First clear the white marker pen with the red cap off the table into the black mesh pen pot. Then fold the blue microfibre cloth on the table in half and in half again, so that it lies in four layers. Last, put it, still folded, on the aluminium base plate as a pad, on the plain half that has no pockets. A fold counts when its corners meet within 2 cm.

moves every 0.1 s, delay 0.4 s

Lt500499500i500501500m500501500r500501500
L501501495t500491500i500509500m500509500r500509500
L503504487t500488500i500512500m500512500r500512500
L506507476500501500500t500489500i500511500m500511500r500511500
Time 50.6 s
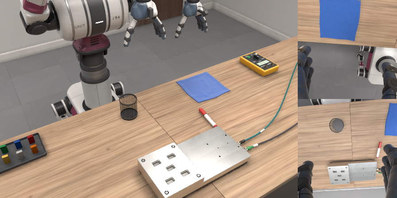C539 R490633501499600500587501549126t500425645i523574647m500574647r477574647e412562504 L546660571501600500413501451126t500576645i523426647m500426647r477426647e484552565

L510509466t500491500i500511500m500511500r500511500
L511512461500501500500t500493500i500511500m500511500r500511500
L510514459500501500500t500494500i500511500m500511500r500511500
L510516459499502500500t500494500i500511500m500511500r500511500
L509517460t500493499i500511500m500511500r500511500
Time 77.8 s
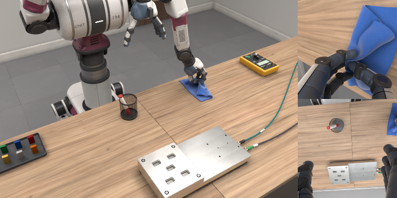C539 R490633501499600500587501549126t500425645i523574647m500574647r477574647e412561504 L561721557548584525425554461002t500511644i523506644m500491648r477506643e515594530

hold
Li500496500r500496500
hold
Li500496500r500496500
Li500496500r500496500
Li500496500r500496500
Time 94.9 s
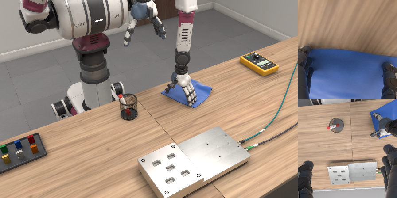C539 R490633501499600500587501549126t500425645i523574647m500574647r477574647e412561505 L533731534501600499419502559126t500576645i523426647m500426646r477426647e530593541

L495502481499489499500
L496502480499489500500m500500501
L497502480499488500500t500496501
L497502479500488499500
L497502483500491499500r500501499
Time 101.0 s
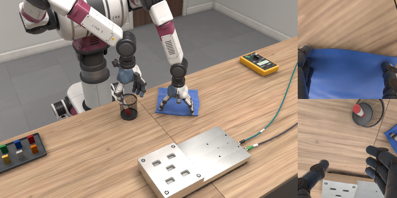C539 R475685477499600500572500570070t500455645i523542647m500543647r477542647e411580481 L528730510501600500401501512126t500574645i523426646m500426647r477426647e499599523

Le515499507
Le514499506
Le513501505
Lm500501500
hold
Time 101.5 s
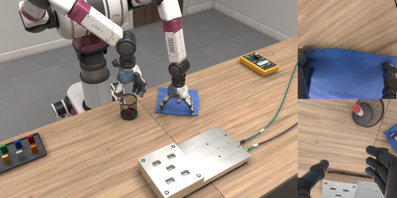C539 R475685478499600500572500570070t500455645i523542647m500543646r477542647e411579481 L527730510501600500401501512126t500576645i523426646m500425647r477426647e510596527

hold
hold
hold
hold
L500501498500499500500
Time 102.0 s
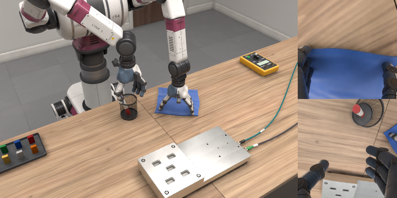C539 R475684478500600500572500570070t500455645i523542647m500543646r477542647e411579481 L527730510501600500401501512126t500576645i523426646m500426646r477426647e514596529

L499501496500498499500
L498501494500497499500e497501498
L498501492500496500500
L498501491500496500500
L497501490500495500500
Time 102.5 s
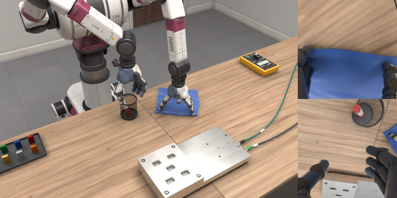C539 R475685478499600500572500570070t500455645i523542647m500543646r477542647e411579481 L527731509501600500401501511126t500576645i523426646m500426646r477426647e514596529

L496501489500495500500
L497501489499495500500
L498501490499496499500
L498501492500496499500
L498501494500497500500t500499501
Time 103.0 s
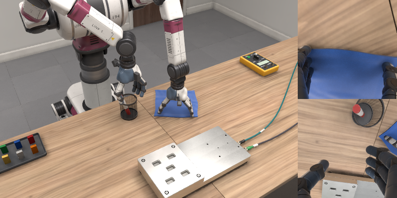C539 R475685478499600500572500570070t500455645i523542647m500543646r477542647e411579481 L526731505501600500400501503126t500576645i523426646m500426646r477426647e512597528

L499501496500498500500
L500501497
hold
Lt500498500
hold
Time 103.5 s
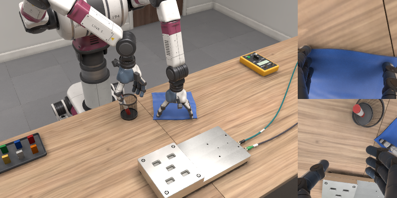C539 R475685478499600500572500570070t500455645i523542647m500543646r477542647e411579481 L525731502501600500400501497126t500576645i523426646m500426646r477426647e509598526

hold
L501496499500498500500
L503490500m500501501
L503487500500498499500
L502487501500498499500t500501500
L501492501500498500500
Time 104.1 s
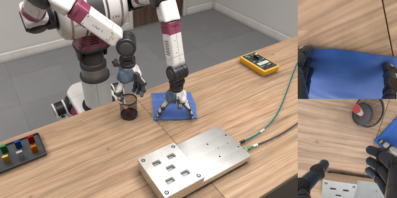C539 R475685478499600500572500570070t500455645i523542647m500543646r477542647e411579481 L525731501501600500400501496126t500576645i523426646m500426646r477426647e509598526

hold
hold
Lm500499499
hold
Re498503496
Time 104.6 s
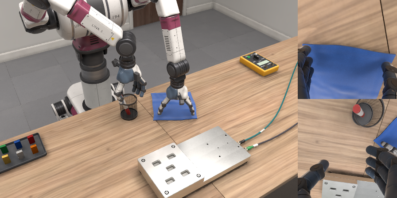C539 R475685478499600500572500570070t500455645i523542647m500543646r477542647e411579481 L526725501502600500400502492126t500576645i523426646m500426647r477426647e508594527

Re493510487
Re489517481
Rt500503500i500497500m500497500r500497500e488521480 Lt500497500i500504500m500503500r500502500
R501503501500499500500t500511500i500489500m500489500r500489500e493517485 L502501500500497500500t500489500i500512500m500512500r500511500
R504502501500497500500t500512500i500488500m500488500r500488500 L506497499500494500500t500488500i500513500m500513500r500511500
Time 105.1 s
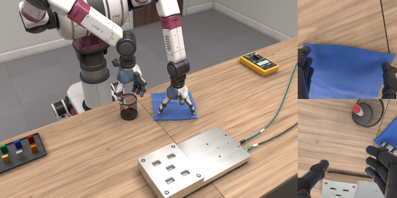C539 R475685477499600500571501570070t500455645i523543647m500543646r477542647e411580481 L526725501502600500400502492126t500576645i523426646m500426646r477426647e508594527

R505501505500495500500t500512500i500488500m500488500r500488500 L508494502500490500500t500489500i500512500m500512500r500510500
R505508507500493500500t500502500i500499500m500499500r500499500 L509500506500487500500t500492499i500512500m500511500r500510499
R510510502501492500500t500511498i500494499m500494499r500494499 L514500501500484500500t500493499i500513500m500512500r500510499
R509510505501491500500t500505500i500496500m500496500r500496500 L513497501500482500500t500494500i500512500m500512500r500511500
R509509509500491499500t500511498i500494499m500494499r500494499 L512496503500482499500t500493500i500512500m500512500r500512500
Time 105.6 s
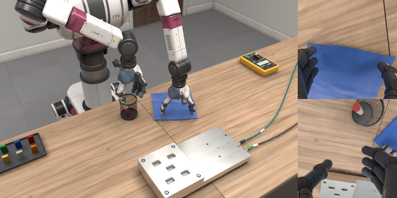C539 R476685478500600500569500572052t500464645i523533647m500534647r477533647e406587473 L527724501502600500401502486111t500566645i523438646m500438647r477437647e508593528

R510511508500491499500t500500501i500499500m500499500r500499500 L513498503500482499500t500492500i500512500m500512500r500512500
R511514507500491500500t500506499i500497500m500497500r500497500 L512501503501482500500t500491500i500512500m500512500r500512500
R510515508500491500500t500498501i500500501m500500501r500500501 L512500503501482500500t500490500i500512500m500512500r500512500
R510514509500491499500 L511499502500482500500t500490500i500512500m500512500r500512500
R511515508500491499500r500501500 L510498502500482499500t500490500i500506500m500511500r500512500
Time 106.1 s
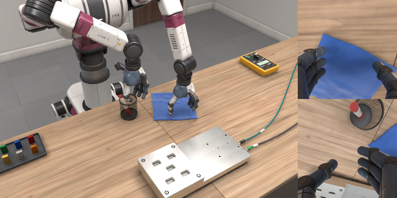C539 R480690481500600500558500582036t500474644i523526646m500527646r477526646e411591473 L533723503502600501410502457085t500557645i523455646m500454647r477452647e509594528

R512516508501491500500 L510499501500482499500t500490500i500505500m500505500r500505500
R511516509501491500500 L509500501500482500500t500489500i500504500m500504500r500505500
R511516509500490499500e512516501 L508501502500482500500t500488500r500504500
R512518510500490499500 L508501502500482500500t500488500i500502500
R511520511500490500500 L507501501501482500500t500497499i500503499m500503499
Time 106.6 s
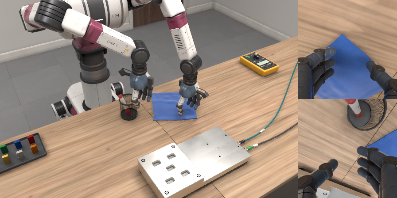C539 R486698485500600501543499590036t500473645i523526647m500527647r477526647e418597474 L539723504502600502429503430056t500544645i523470647m500471647r477469647e509595527

R512520513500489500500 L507502500501482500500t500498500i500501500m500501500
R512522514500489500500 L506504501500483499500t500496499i500501500m500502500r500502500
R512525513501489499500e513526504 L506505501500482499500t500490498i500503500m500504500r500504499
R512527514501489499500 L506506501500482500500t500499500i500499500m500499500r500500499
R512527516500490499500e514527508 L504506501500482500500t500499500r500499500
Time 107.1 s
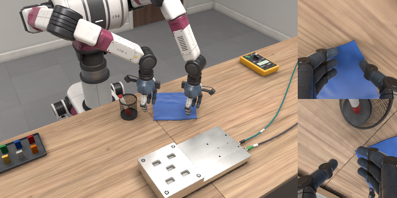C539 R493707491500600502526499596036t500473645i523526647m500527647r477526646e426606476 L543723504501600503456503410040t500532645i523474646m500474646r477474647e509597526

R512526517500490500500 L503506502501484500500
R511523515500491500500 L503505500501486500500m500499500
R509518511500493499500 L502504500500489500500
R507513508500496499500 L502503501500492500500
R503507504500498499500 L501502501500495500500
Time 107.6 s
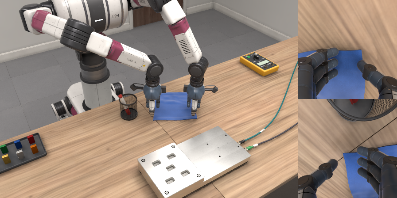C539 R499721498499600503507497600036t500473645i523526647m500527647r477526646e433619479 L546726505500600504488504401036t500528644i523474646m500474647r477475646e508601524

R501503502500499500500 L500501500
R500500500
hold
hold
L500501500
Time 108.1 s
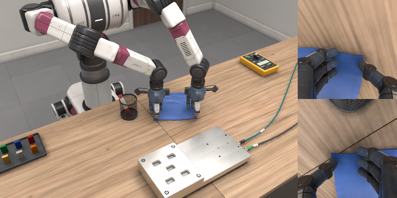C539 R503728503500600503497497600036t500473645i523526647m500527647r477526646e439626483 L547728505500600504503504400037t500528645i523474646m500474647r477474646e507604523

R499502500 L500502501501500500500
R499503501501500500500 L500503502502500500500
R500504501 L500504501
R500503500 L500505500
R500504500 L500505500
R500504500 L500504500
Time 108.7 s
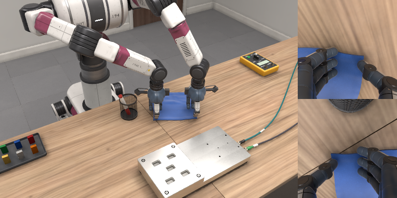C539 R503729503499600503497497600036t500473645i523526647m500527647r477526646e439626483 L547728505500600505503505400037t500528645i523474646m500474647r477474646e507604523

hold
Rt500499500
Lt500501501
hold
hold
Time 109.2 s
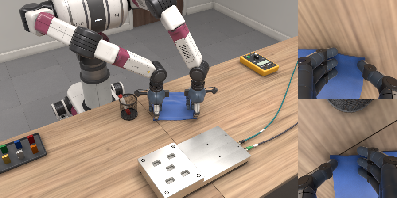C539 R503730503499600504497496600036t500473645i523526647m500527647r477526646e439628483 L547730505500600506503506400036t500528644i523474646m500474647r477474646e507606523

Rm500499499 L500502501501500500500
R500502500
Rt500498501 L500503500
R500503500
hold
Rm500500501 Lt500502501
R500502500
Rm500500501
hold
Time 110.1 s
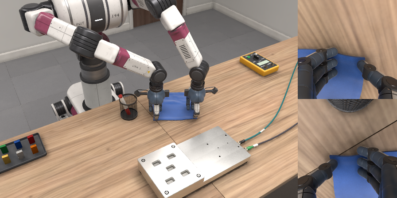C539 R503730503500600503497497600036t500473645i523526647m500526646r477526646e439628484 L547730505500600506503506400036t500527645i523474646m500474647r477474646e507607522

Rt500498501m500501500
hold
R500503500 Lt500503501
hold
R500503500500500500500t500504500i500494500m500495500r500496500 L500503501500500500500t500496500i500504500m500505500r500505500
R500502500499500500500t500505500 L500503501498500500500t500495500
R500503501498500500500i500494500m500495500r500496500 L500503501498500500500i500504500m500505500
R500503501t500505500i500494500m500495500r500496500 Lt500495500i500504500m500505500r500505500
Rt500505500i500494500m500495500r500496500 Lt500495500i500504500m500505500r500505500
Rt500505500i500494500m500495500r500496500 Lt500495500i500504500m500505500
Rt500505500i500494500m500495500r500496500 Lt500495500i500504500m500505500r500505500
Rt500505500i500494500m500495500r500496500 Lt500495500i500504500m500505500r500505500
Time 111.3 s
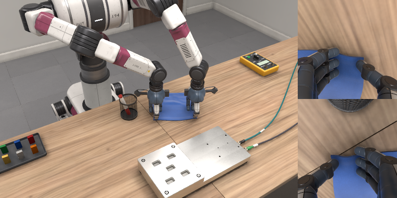C539 R503730503500600501498499600030t500475645i523521647m500522647r477523646e439627484 L547730505500600503503503400030t500525645i523477646m500478647r477478646e509605523

Rt500505500i500494499m500495500r500496500 L499503500t500495500i500504500m500505500r500505500
R500503500t500505500i500494499m500495500r500496500 Lt500495500i500504500m500505500r500505500
Rt500505500i500494500m500495500r500496500 Lt500495500i500504500m500505500r500505500
Rt500505500m500495500r500496500 L499503500t500496500i500504500m500505500r500505500
R500503500t500505500i500495500m500495500r500496500 Lt500496500i500504500m500505500r500505500
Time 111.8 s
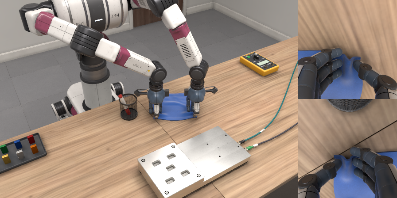C539 R503730503500600501497499600018t500481645i523513647m500517647r477518646e440627484 L547730505500600503503503400018t500519645i523482646m500484647r477484647e509605523

Rt500505500i500494500m500495500r500496500 L498503500t500496500i500504500m500505500r500505500
R501503500t500505500i500494500m500494500r500496500 Lt500495500i500504500m500506500r500505500
Rt500505500m500499500r500496501 Li500504500m500507499r500505500
Rt500500499m500499499r500496500 Lt500500499i500504500m500502499r500506500
Rt500500499r500495500 Lt500500499i500505500r500506499
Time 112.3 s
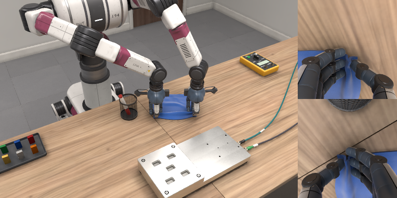C539 R503730503500600501497499600006t500487645i523506647m500511647r477512646e440627484 L547730505500600503503503400007t500514645i523488646m500489647r477491647e508605523

Rr500494499 Li500505500
Rr500495500 L499503500i500505500r500504499
R500502500m500499500r500495500 Li500505500
Rr500499500 Lt500495498i500501499m500504498r500503498
Rt500507497i500496498m500496498r500497498 Lt500489495i500503497m500507497r500506497
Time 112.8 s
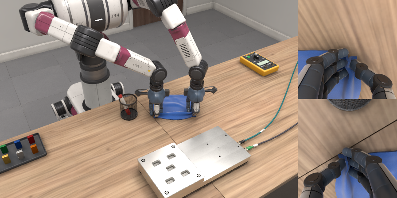C539 R503730503500600501497499600005t500489645i523500647m500511647r477507647e440627485 L547730505500600504503503400006t500513645i523493646m500490647r477496647e508605523

Rt500513494i500493496m500493497r500494496 Lt500483493i500505496m500510496r500509496
Rt500516493i500492496m500491497r500492496
Rm500491497r500494497 Lt500486494
hold
Li500501500
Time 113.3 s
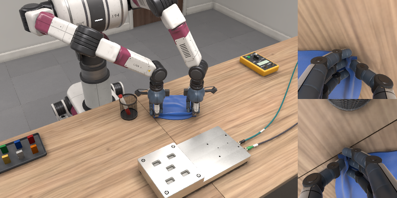C539 R503730503500600501497499600005t500488645i523499647m500511647r477504647e440627485 L546730505500600503503503400005t500513644i523499645m500490647r477498646e508605523

R500499500 L500499500
R499494500 L500495500
R499488499 L500489499m500511496
R499484499 L499484499499500500500
R500481499 L500481498
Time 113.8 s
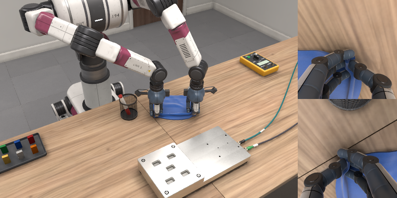C539 R503730503500600501497499600003t500491644i523492643m500512647r477501645e440627485 L546730505500600504503504400003t500510644i523503643m500490647r477501646e508605523

R500480499 L501481498
R501480498 L502481497
R501481497 L502480496
R503480496e496492496 L504480495
R504480495 L504480494
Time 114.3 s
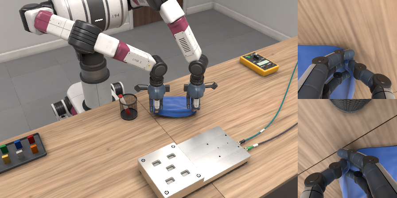C539 R503723503500600501497499600003t500492644i523492643m500512647r477501645e439622484 L546723505500600503503502400003t500509644i523504643m500489647r477501645e506600524

R505480492 L504481493e498490504
R505480490 L505480492e502488507
R504481492m500489496e497493499 L504480493
R504481492 L505481493
R503483491 L504483492
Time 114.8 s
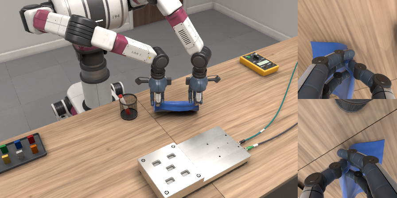C539 R505712501500600501497499600003t500492644i523492643m500512647r477501645e437616482 L548712502500600503503503400003t500509644i523504643m500489647r477501645e503594526

R504479490 L506479490
R502480495 L504479493e502491506
R503480493 L504480493
R504483492 L504483493e504491507
R503483492 L504484493
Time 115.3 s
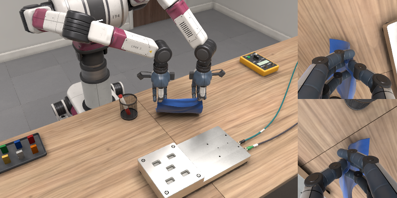C539 R507702496500600501497499600003t500492644i523492643m500512647r477501645e435612482 L550702498500600503503503400003t500509644i523504643m500489647r477502645e502589528

R501488495 L502487496
R501492496 L502491496
R501496498 L501495497
L501498499
hold
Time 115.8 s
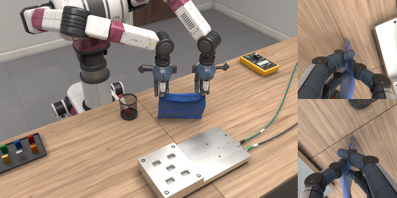C539 R508693493500600501497499600003t500492644i523492643m500512647r477501645e434608481 L551693495500600503503503400003t500509644i523504643m500489647r477502645e502585531

hold
R500501500
hold
hold
hold
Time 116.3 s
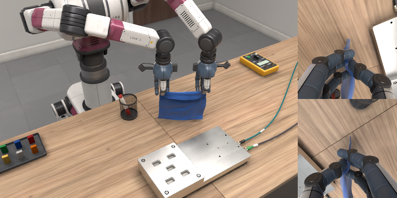C539 R509690492500600501497499600003t500492644i523492643m500512647r477501645e433607481 L552690494500600503503503400003t500509644i523504643m500489647r477502645e502584531

hold
hold
hold
hold
hold
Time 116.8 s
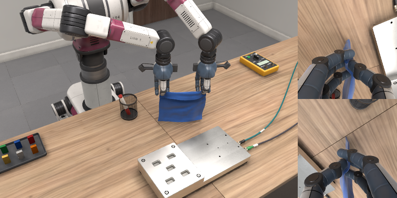C539 R509690492500600501497499600003t500492644i523492643m500512647r477501645e433607482 L552690494500600503503503400003t500509644i523504643m500489647r477502645e502584531

hold
hold
hold
hold
hold
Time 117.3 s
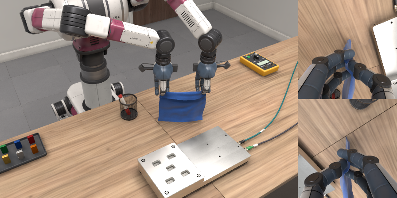C539 R509690492500600501497499600003t500492644i523492643m500512647r477501645e434607482 L552690494500600503503503400003t500509644i523504643m500489647r477502645e502584531

hold
hold
hold
hold
hold
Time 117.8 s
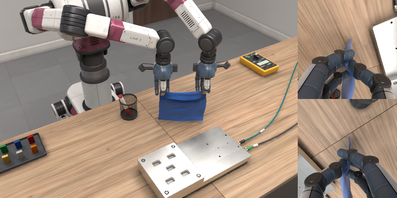C539 R509690492500600501497499600003t500492644i523492643m500512647r477501645e434607482 L552690494500600503503503400003t500509644i523504643m500489647r477502645e502584531

hold
hold
hold
hold
hold
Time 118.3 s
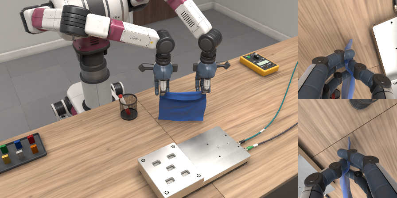C539 R509690492500600501497499600003t500492644i523492643m500512647r477501645e434607482 L552690494500600503503503400003t500509644i523504643m500489647r477502645e502584531

hold
hold
hold
hold
hold
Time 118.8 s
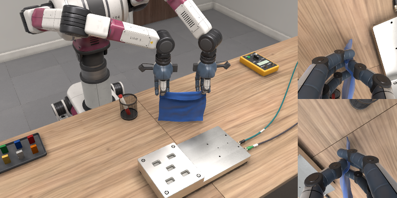C539 R509690492500600501497499600003t500492644i523492643m500512647r477501645e434607482 L552690494500600503503503400003t500509644i523504643m500489647r477502645e502584531

hold
hold
hold
hold
Re498511494
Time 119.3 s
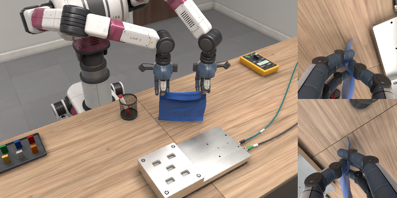C539 R509690492500600501497499600003t500492644i523492643m500512647r477501645e434607482 L552690494500600503503503400003t500509644i523504643m500489647r477502645e502584531

Re496521489
Re495524488
R500501500e497521491 L500501501
R500503503 L500502502
R499504505 L500504504
R499506507 L500506506
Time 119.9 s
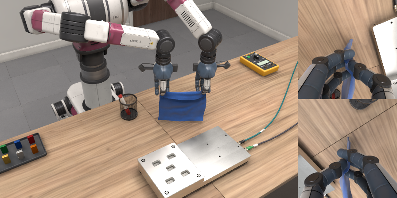C539 R509690492500600501497499600003t500492644i523492643m500512647r477501645e433611479 L552690494500600503503503400003t500509644i523504643m500489647r477502645e502584531

R499509508 L499508508
R500510509 L500510509
R500510510 L500510510
R499510510 L500510511
R499509510 L500509510
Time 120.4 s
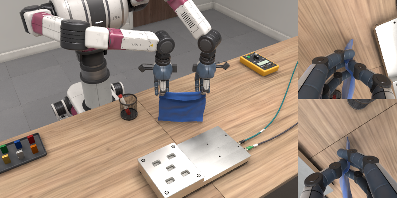C539 R508692494500600501497499600003t500492644i523492643m500512647r477501645e432617477 L552693496500600503503503400003t500509644i523504643m500489647r477502645e502584531

R499510510 L500510510
R499510510 L500510510
R499510509e502508501 L500510509
R500510509 L500510508
R500510510e503510501 L500510509
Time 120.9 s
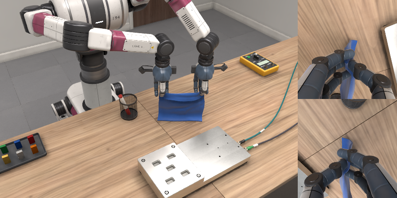C539 R508697499500600501497499600003t500492644i523492643m500512647r477501645e434619478 L552698501500600503503503400003t500509644i523504643m500489647r477502645e504584532

R500510510 L500510510
R499510510 L500510510
R499509510 L500510510
R499509510 L499510510
R499509510 L499510511
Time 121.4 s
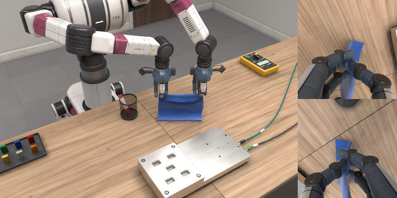C539 R508703504500600501497499600003t500492644i523492643m500512647r477501645e435622479 L551703506500600503503503400003t500509644i523504643m500489647r477502645e507585532

R498509510e502508502 L499510511
R499509511 L499509511
R500509510 L499509510
R500510510 L500510510
R500510510 L500511509
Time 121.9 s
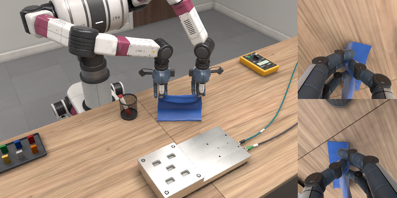C539 R508708509500600501497499600003t500492644i523492643m500512647r477501645e437625481 L551709511500600503503503400003t500509644i523504643m500489647r477502645e510586533

R499510510 L500511509
R499510509 L500510509
R499511507 L500510508
R499511506e501511501 L500510506
R499509506 L501509504
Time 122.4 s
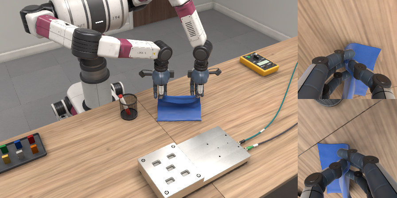C539 R508713515500600501497499600003t500492644i523492643m500512647r477501645e439628483 L551714516500600503503503400003t500509644i523504643m500489647r477502645e514587534

R500507504e499513500 L501507502
R500505502 L501504501
L500502501
hold
hold
